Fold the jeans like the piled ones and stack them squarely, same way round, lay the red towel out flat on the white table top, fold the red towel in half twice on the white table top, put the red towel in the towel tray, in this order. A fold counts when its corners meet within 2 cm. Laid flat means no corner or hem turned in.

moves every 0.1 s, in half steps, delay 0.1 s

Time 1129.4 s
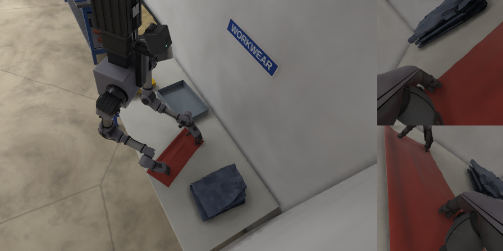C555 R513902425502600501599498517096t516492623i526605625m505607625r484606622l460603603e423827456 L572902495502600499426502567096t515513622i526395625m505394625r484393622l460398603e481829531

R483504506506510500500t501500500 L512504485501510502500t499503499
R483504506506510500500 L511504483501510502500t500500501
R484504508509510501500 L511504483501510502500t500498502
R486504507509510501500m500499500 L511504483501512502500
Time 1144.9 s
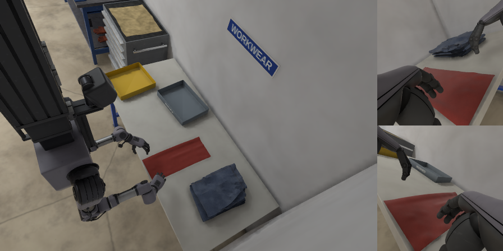C555 R505883397495594533550474582073t515503624i524590626m505591625r485591622l463591608e423829331 L476883448524595478403525503073t515497625i524410625m505409625r485409622l463409608e378829414

hold
R494514510t500504500i500498500m500497500r500497500l501498501 L506514490t500499500i500504500m500503500r500502500l501503501
R488528521t500506500i500495500m500493500r501493500l501494501 L512528479t500495500i499506500m500507500r501506500l501506501
R487536527i499492500m500495500r500495500l502491501 L515534474t500492500m500505500r501509500l502509501
R487534527t500505500i500496500m500495500r500495500l501495500 L516532475t500491500i499506500m500505500r500504500l501505500
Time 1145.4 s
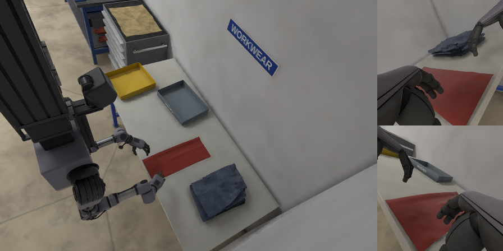C555 R503886399495594533550474582067t515506624i524588626m505588625r486588622l463588609e422829333 L477886446524595478403525503068t515496625i524413625m505412625r485411622l463413609e379829413

R488534525t500505500i500496500m500495500r500495500l501497500 L516534475t500497500i500505500m500505500r500504500l501503500
R486536524t500501500i500500499m500499500 L515534474t500498500r500503500
R489540519498500499500t500506500i500496500m500499500 L510538478m500501500
R492540514t500501500i500499500m500498500 L508540486t500491499i500505500m500502499
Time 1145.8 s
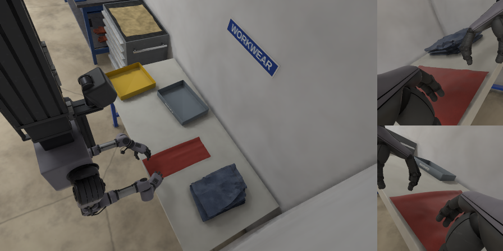C555 R501894405495594533550474582057t515511624i524583625m505582625r486581622l465581610e423828339 L481894440524595478403525503054t515489625i524419625m505419625r486419622l465419610e384828409

R496542511t500503500i500498500m500498500 L507544492501500498500t500499500i500501500m500501500
R498540508t499500500 L506540494t500495500i500502500m500502500
R498528503 L502526497t500503500i500498500m500500501
hold
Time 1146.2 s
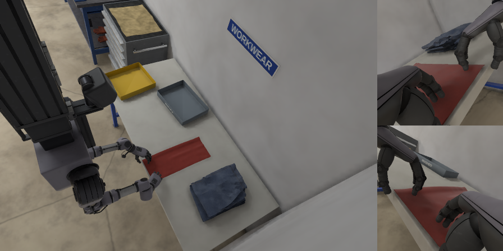C555 R500902407495594532550474583052t515514624i524580625m505581626r486581622l465581610e425829340 L482902438525594479404526503049t515485625i523422625m505420625r486419622l465419610e386829411

L500500500m500499500
Li500499500
hold
R500504500 L500504500
R500508500 L500508500
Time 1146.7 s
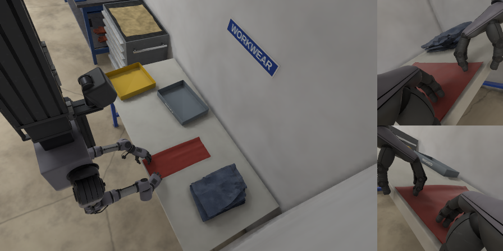C555 R500903407495594532550474583052t515514624i524580625m505581626r486581622l465581610e426829340 L482903438525595479404526503052t515487624i523420625m505420625r486419622l465419610e387829411

R500510500 L500508500
R498508499500500500500 L498508499
R497506498
R497504498 L497504498
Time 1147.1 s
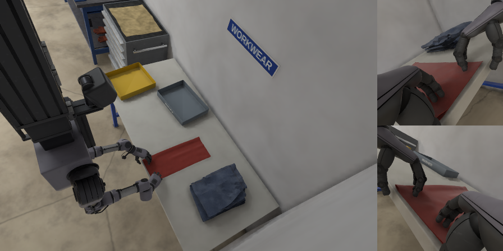C555 R500904407496594533550473582052t515514624i524580625m505580625r486580621l465581610e426829340 L483904438526594479404527503052t515487624i523420625m505420625r486420622l465419610e387829412

hold
R498504499 L498504499
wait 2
R497504498 L497504498
R493504496m500499500 L493504496
R488504493 L488504493
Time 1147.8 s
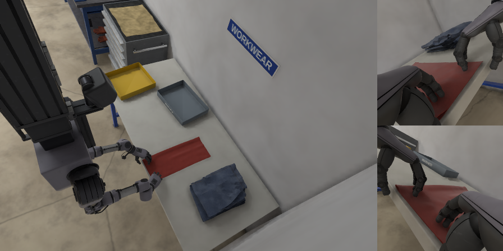C555 R500904407496594533550473582052t515514624i524580625m505581625r486581621l465581610e426829340 L482904438526594479404527503052t515487624i523420625m505419625r486419622l465419610e387829412

R484504491 L486504492500500504500m500501500r500501500
R483504490 L484504491
R484502491 L484504491
R482504492498500503500 L483504490r500502500
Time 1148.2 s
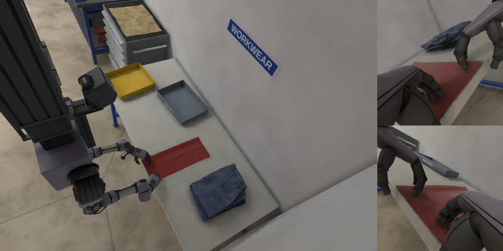C555 R498904406496594533550473582052t515514624i524580625m505581625r486581622l465581610e424828339 L481904437525595480403526503052t515487624i523420625m505419625r486418622l465419610e385828410

R483504493 L484504491
R484504491 L486504492r500503499
R483504490r500498500 L484504491m500502499
R484504491 L485504489498502503500
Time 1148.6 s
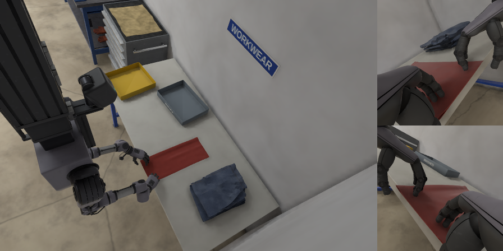C555 R495904405495594533550474582052t515514624i524580625m505581625r486582622l465581610e421828338 L478904436525595480403526503052t515487624i523420625m505419625r486419622l465419610e383828409

R490502494 L491502492r500502500
R495504497m500498500 L495502497499500502500
Rr500497500 Lr500502501
L497504498m500501501
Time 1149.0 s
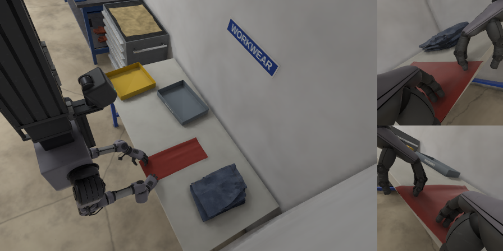C555 R494904404495594533550474582052t515514624i524580625m505581625r486581622l465581610e420828338 L476904435524595479403525504051t515487624i523420625m505420625r486420621l465419610e382828408

hold
Lm500500501
Lm500499500
hold
Lr500501500
R496500500505500498500 L496502495498500495500
R495498502515500494500 L495500493498500483500
R495500504522500489500m500501500 L498502492498500476500
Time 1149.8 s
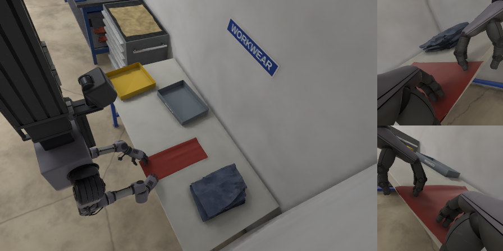C555 R494903404496594534550473582051t515514624i524580625m505580625r486580622l465581610e420828337 L476904434525594479404527504052t515487624i523420625m505420625r486420622l465419610e381828408

R499504506523500488500m500501500r500501500 L505504496499500474500r500499500
R505506507523500488500 L512506500499500474500
R509506508520500488500r500502500 L511506504499500477500
R516504509513500493500 L514504508499500486500
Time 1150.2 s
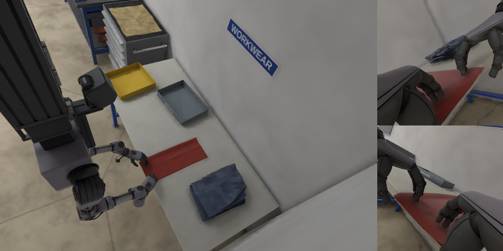C555 R493904406504588548547456577052t515514624i524580625m505580625r486579622l465581610e422829331 L478904433542588478410544503052t515487624i523420625m505420625r486420622l465419610e378829413

R519502511 L516502512
R521498512 L521498512
R519496511500500500500 L519496511
R512490507 L512490507
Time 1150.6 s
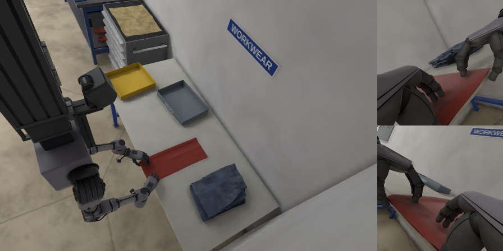C555 R497904408506585553545450574052t515514624i524580625m505580625r486581622l465581610e427829331 L481904435547585478413549503052t515487624i523420625m505420625r486420622l465419610e380829417

R505482503 L506482506
R500476500 L502476501
R498474499 L498476499
R500480500 L501482498
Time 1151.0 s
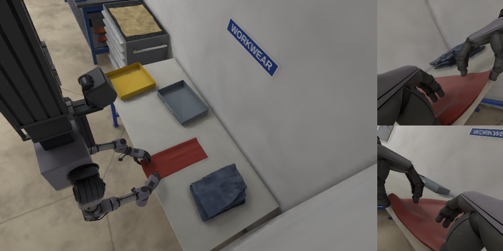C555 R499901409506585553545451574052t515514624i524580625m505580625r486581622l465581610e426829332 L483901436547585478413549503052t515487624i523420625m505420625r486420622l465419610e380829417

hold
L500498500
hold
hold
hold
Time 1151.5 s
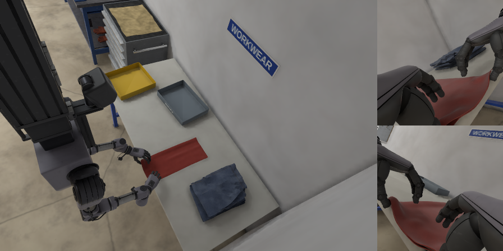C555 R499898409506585553545450574052t515514624i524580625m505580625r486581622l465581610e424829332 L483899436547585478413549503052t515487624i523420625m505420625r486420622l465419610e379829415

R500506496490500506500t500502500i500498500m500498500r500498500 L497506501500500512500t500498500i500502500m500502500r500502500l500501500
R500510491480500512500t500505500i500495500m500495500r500495500l501497500 L491510504501500523500t500495500i500505500m500505500r500505500l501503500
R500508488476500514500m500495500 L490508506500500528500
R499506486476500514500t500504500i500495500m500495500r500495500l501497500 L487508507500500528500t500495500i500505500m500505500r500505500l501503500
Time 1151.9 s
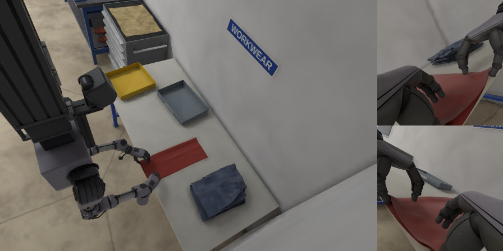C555 R499900407502589545548460578045t515517624i523577625m505577625r486577622l465579610e424829334 L481900437538590478408540503046t515484624i523423625m505423625r487423622l465421610e380829413

R499504490483500509500t500504500i500495500m500495500r500495500l501497500 L493504505502500517500t500496500i500505500m500505500r500505500l501503500
Rt500504500i500496500m500495500r500495500l501497500 Lt500496500i500505500m500505500r500505500l501503500
Rt500504500i500496500m500495500r500495500l501497500 Lt500496500i500505500m500505500r500505500l501503500
Rt500504500i500496500m500495500r500495500l501497500 Lt500496500i500505500m500505500r500505500l501503500
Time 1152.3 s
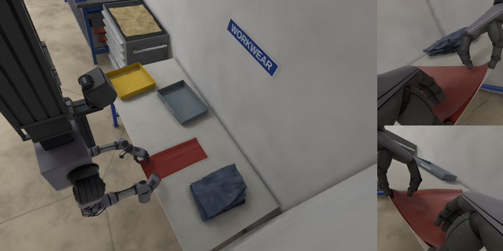C555 R498900405496593537550470581035t515521624i523572625m505571625r487571622l466576610e423829337 L480901437529593478405530504035t515479624i523429625m505429625r487429622l466425610e383829411

Rt500504500i500496500m500495500r500495500l501497500 Lt500496500i500505500m500505500r500505500l501503500
Rt500504500i500496500m500495500r500495500l501497500 Lt500496500i500505500m500505500r500505500l501503500
Rt500504500i500496500m500495500r500495500l501496500 Lt500495500i500505500m500505500r500505500l501504500
Rt500505500i500496500m500495500r500495500l501496500 Lt500495500i500505500m500505500r500505500l501504500
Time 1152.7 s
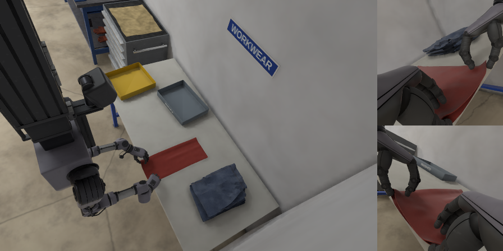C555 R498900405497593537550470581025t515526624i522567625m505564625r488565622l467572610e423828337 L480901437529593478405530504024t515474625i522435625m505435625r488435622l467428610e383829411

Rt500505500i500495500m500495500r500495500l501496500 Lt500495500i500505500m500505500r500505500l501505500
Rt500505500i500495500m500495500r500495500l501494500 Lt500495500i500505500m500505500r500505500l501506500
Rt500505500i500495500m500495500r500495500l501494500 Lt500495500i500505500m500505500r500505500l501506500
Rt500505500i500495500m500495500r500495500l501494500 Lt500495500i500505500m500505500r500505500l501506500
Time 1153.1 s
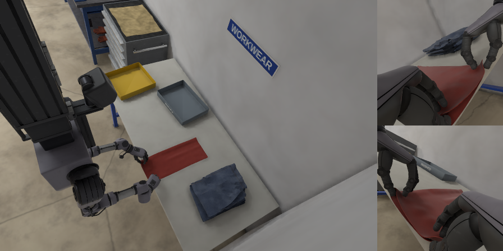C555 R498900405497593537550470581011t515532625i522560625m505557625r488558622l468564610e423828337 L480901437529593478405530504010t515467625i521442625m505442625r488442622l468436610e383829411

Rt500505500i500495500m500495500r500495500l501493499 Lt500495500i499505500m500505500r500505500l501507500
Rt500505500i500495500m500495500r500495500l501493499 Lt500495500i499506500m500505500r500505500l501507499
Rt500505500i500495500m500494500r500495500l501494500 Lt500495500i499506500m500505500r500506500l501507499
Rt500505500i499495500m500494500r500495500l501496500 Lt500495500i499506499m500506500r501506500l501506500
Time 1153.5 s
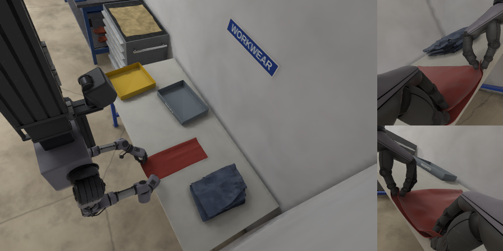C555 R498900405497593537550470581002t515537625i521555626m505552626r489553622l470557609e423828337 L480901437529593478405530504000t515463625i521447626m505448626r489448622l470444609e383829411

Rt500507499i499494499r500495500l501496500 Lt500493499
Ri499493498l501495500 Lt500491499m500504499l501505500
Rt501512496m500495497l501494500 Lt501489497i499507498m500503498
Rt502520493i499491497m500492496 Lt502481493i499512496m500506497
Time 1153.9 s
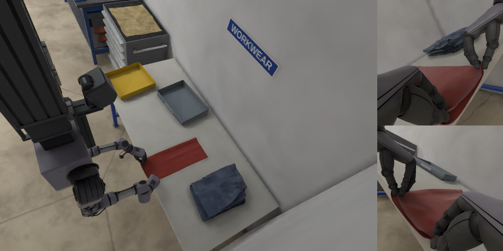C555 R498900405497593537550470581000t514536626i521552626m505551628r489547622l471552609e423828337 L480901437529593478405530504000t515462626i521448626m505450627r489453622l471450609e383829411

Rt503528489i499487495m500490495 Lt503473488i499517493m500509495
Lt503473489l500501500
hold
Rm500489494
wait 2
R494496494504504505500 L493494496493498501500
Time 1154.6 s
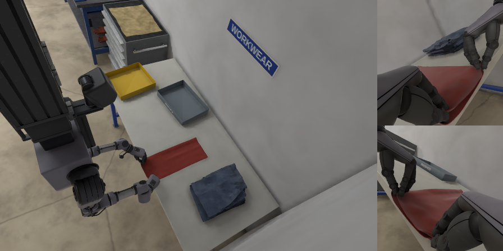C555 R498900405497593537550470581000t515538625i521551626m505551627r489547622l472548609e423828337 L480901437529593478405530504000t515461625i521450626m505451626r489453622l472452609e383829411

R489488491506506510500 L487488495488494500500
R487486490508506511500 L485484494487492499500
R492484493508506511500 L489482496487492499500
R496482495508508511500 L494482499487492499500
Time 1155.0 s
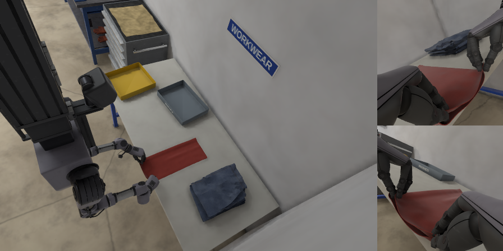C555 R496898404493591540554470578000t514538625i521551626m505551627r489547622l472548609e421828335 L478899436530592473405530498000t514460625i521450626m505451626r489453622l472452609e380828411

R496480495508508511500 L494482499487492499500
R494482494508508511500 L492482498485492498500
R496482495509508509500 L493482496488494498500
R497488498506506506500 L497490498492496498500
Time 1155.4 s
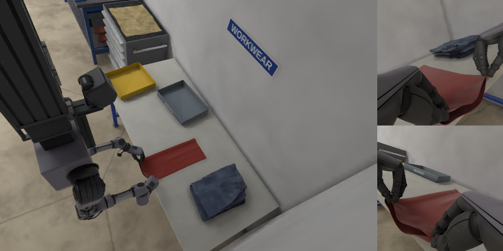C555 R495894403488588546561470574000t514538625i521551626m505551627r489547622l472548609e419828332 L476895436532589466405530490000t514460625i521450626m505451626r489453622l472452609e377828410

hold
L500500500
hold
hold
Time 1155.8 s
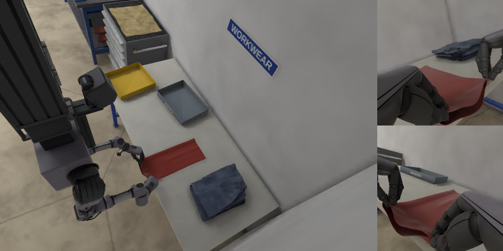C555 R495893403487587548563470571000t514538625i521551626m505551627r489547622l472548609e418828332 L476893435533587464406531487000t514460625i521450626m505451626r489453622l472452609e376828410

hold
R513488505503500504500 L511486509497498501500
R527474508503500506500 L522472517495498502500
R534466512503502506500 L531464522493498501500
R532466513503502506500 L529466521493498501500
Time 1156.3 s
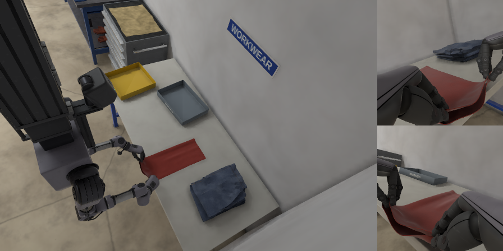C555 R497890404485586549564470571000t514538625i521551626m505551627r489547622l472548609e420828332 L478891437533586462406530486000t514460625i521450626m505451626r489453622l472452609e377828411

R529468514503502506500 L528468520493498501500
R532468513502502505500 L529468518493500501500
R533468514502500505500 L530468519495500502500
R532468516502500505500 L530468519495498502500
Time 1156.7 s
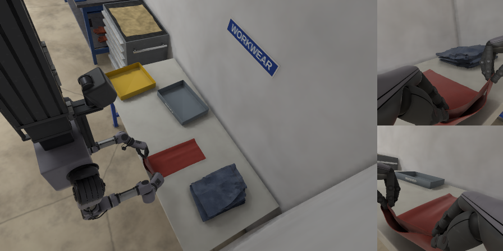C555 R504883407483584551566472569000t514538625i521551626m505551627r489547622l472548609e425829334 L484884441533584458406529483000t514460625i521450626m505451626r489453622l472452609e381829415

R532468516502502505500 L532468516495498502500
R531468518502502505500 L531468518
R530470519 L531468518495500502500
R531468518503500504500 L530468517495498502500
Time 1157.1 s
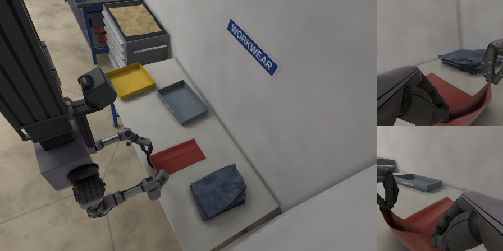C555 R510877410479583552568474568000t514538625i521551626m505551627r489547622l472548609e431830336 L491877444532583455405527482000t514460625i521450626m505451626r489453622l472452609e387830418

R531468518502502505500 L531468518495498502500
R532468513502502505500 L532468516
R530470517 L531468518497500501500
R532470516501500503500 L530470517495500502500
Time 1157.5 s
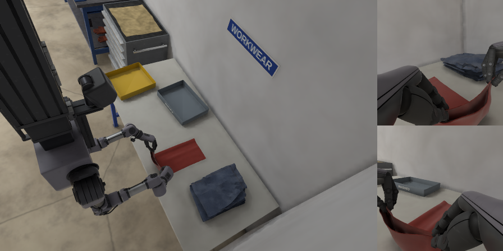C555 R517870413477581554569475568000t514538625i521551626m505551627r489547622l472548609e437830339 L497870448532582453405525480000t514460625i521450626m505451626r489453622l472452609e393830421

R533470519500500504500 L530470519
R534468517500500504500 L532470520497500501500
R531468518501500503500 L533470519497500501500
R531470515501500503500 L533470519496498503500
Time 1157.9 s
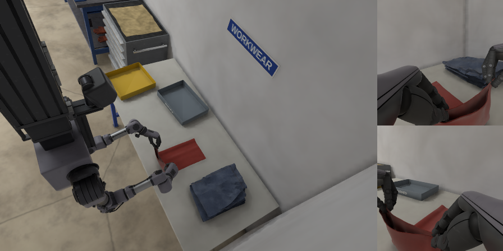C555 R524863417475580554570477567000t514538625i521551626m505551627r489547622l472548609e446829344 L505863452531581450405524479000t514460625i521450626m505451626r489453622l472452609e401829426

R530470517502500505500 L531468518496498503500
R531468518 L532468516
R533468519500500504500 L531470518497500501500
R533472519 L533472519496500503500
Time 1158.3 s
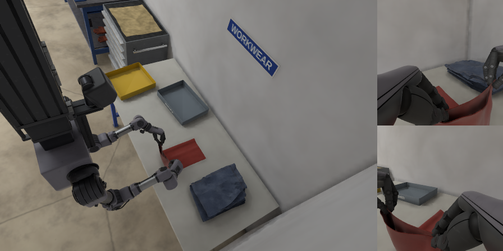C555 R530857420473579555571478567000t514538625i521551626m505551627r489547622l472548609e452828346 L511857455530580449405522478000t514460625i521450626m505451626r489453622l472452609e407827429

R535470520498500503500 L533470519498500503500
R535470520 L533470519498500503500
R534470517498500503500 L533472519498500503500
R534470517 L533472519
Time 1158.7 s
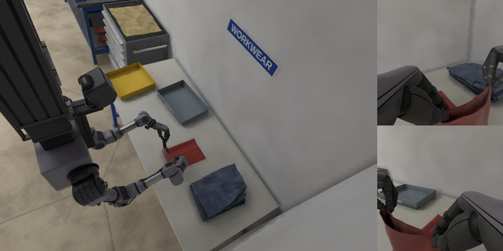C555 R538850425471579554571481568000t514538625i521551626m505551627r489547622l472548609e462824351 L518850459528580447404519478000t514460625i521450626m505451626r489453622l472452609e416824435

R534470517498500503500 L534470517499500502500
R531474518 L532474516498500503500
R521484512 L521484512
R507494504
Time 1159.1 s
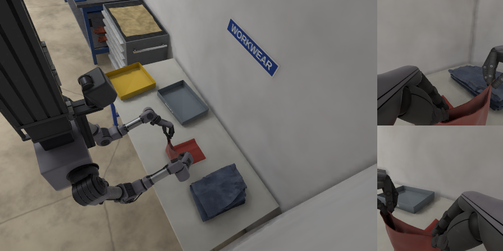C555 R544845428469579553571483568000t514538625i521551626m505551627r489547622l472548609e468821354 L524845462527580446404517478000t514460625i521450626m505451626r489453622l472452609e422821438

hold
L498500499
hold
hold
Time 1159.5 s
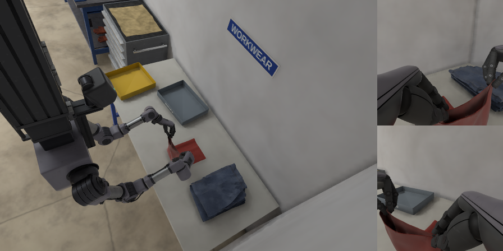C555 R545844428469579553571483568000t514538625i521551626m505551627r489547622l472548609e469821354 L525845463526580446404517478000t514460625i521450626m505451626r489453622l472452609e423821439

hold
hold
hold
hold
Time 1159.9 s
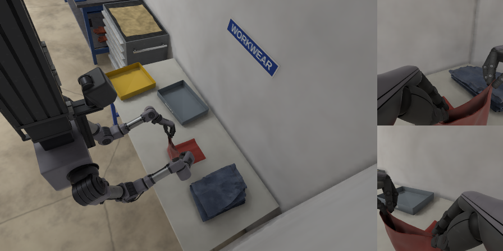C555 R545844428469579553571483568000t514538625i521551626m505551627r489547622l472548609e469821354 L525845463526580446404517478000t514460625i521450626m505451626r489453622l472452609e423821439

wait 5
R510510506499500502500 L510512506
R524522511 L523522513
R531528515 L528526516499500502500
R529528514497502501500 L528526516
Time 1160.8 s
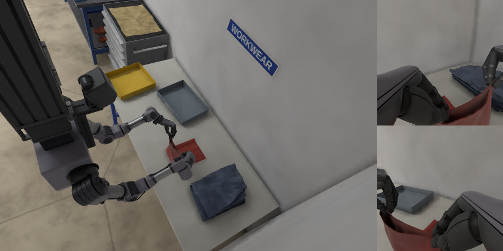C555 R548847430468579552571484568000t514538625i521551626m505551627r489547622l472548609e471820355 L528848464526580446404516478000t514460625i521450626m505451626r489453622l472452609e424820441

R526526515 L525528516501500503500
R526526515499500502500 L527528517
R529526514 L529526518
R529528514497500501500 L527526517499500502500
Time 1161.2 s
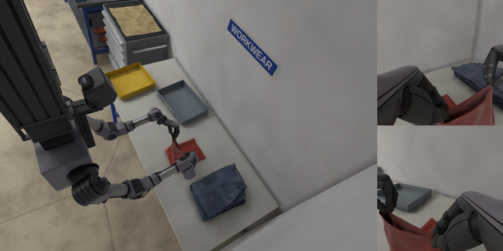C555 R553853433467579552572485568000t514538625i521551626m505551627r489547622l472548609e478816357 L534853468525580445404515478000t514460625i521450626m505451626r489453622l472452609e430815445

R526528515 L525528516
R526524515 L523524515501498503500
R517516507 L513514510
L505506503
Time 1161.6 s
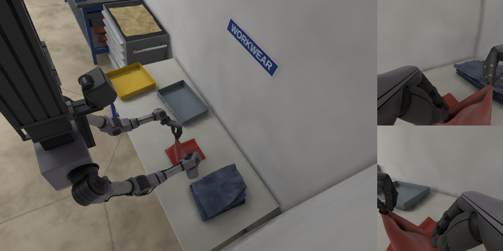C555 R559858436467579551572486568000t514539625i521552626m505551627r489547622l472548609e485810360 L539859471523580445403513478000t514460625i521450626m505451626r489453622l472452609e436809450

hold
hold
hold
hold
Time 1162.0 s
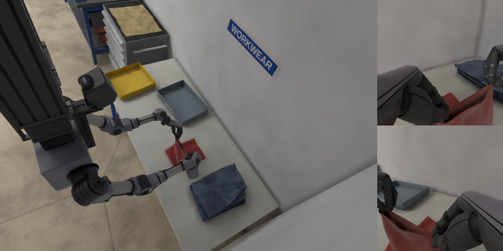C555 R559859436467580551572486568000t514539625i521552626m505551627r489547622l472548609e486809361 L539859471524580445403513477000t514460625i521450626m505451626r489453622l472452609e437808450

R498500499 L498500499 B501500500
R497500498 L495500497 B502500500
R495500497 L495500497 B504500500
R493500496499500502500 L493500496 B505500500
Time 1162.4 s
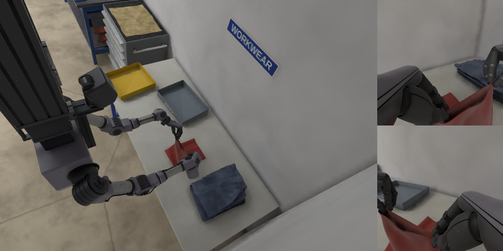C555 R559859436467580551572486568000t514539625i521552626m505551627r489547622l472548609e486810361 L539859471524580445403513477000t514460625i521450626m505451626r489453622l472452609e437809450

R491500495 L492498498 B505500500
R490500494 L489500496 B506500500
R486502492 L486502492 B507500500
R488500493 L486500492 B508500500
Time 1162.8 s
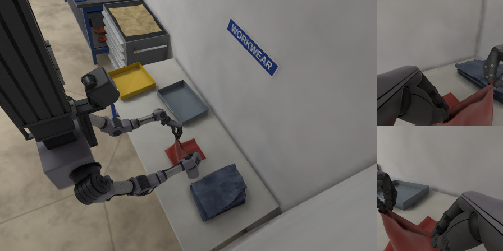C555 R559859436467580550572487568000t514539625i521552626m505551627r489547622l472548609e486811361 L539859471524580445403513477000t514460625i521450626m505451626r489453622l472452609e437811450

R487500490 L486498492 B508500500
R483500490 L482500492 B509500500
R481500489 L481500489 B510500500
R481500489i499487494 L481500489 B512500499
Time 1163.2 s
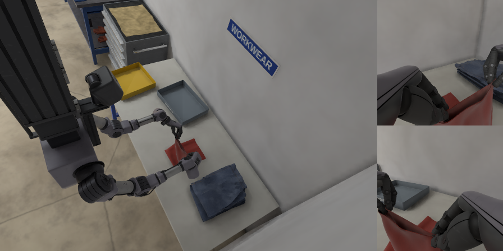C555 R559859436467580550572487568000t514539625i521552626m505551627r489547622l472548609e485815361 L539859471524580446403513477000t514460625i521450626m505451626r489453622l472452609e437815449

R479500488 L481500489 B512500499
R479498488 L478500490 B513500500
R476500486 L475502488 B513500500
R476500486 L473500487 B514500500
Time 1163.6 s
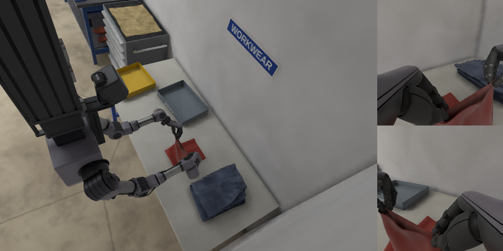C555 R559859436467580550572487568000t515539625i521552626m505551627r489547622l472548609e484818361 L539859471524580446403513477000t514460625i521450626m505451626r489453622l472452609e437818449

R476500486 L476500486 B515500500
R474500485 L474500485 B515500500
R474500485 L473498487 B515500500
R470502483 L470500483 B516500500
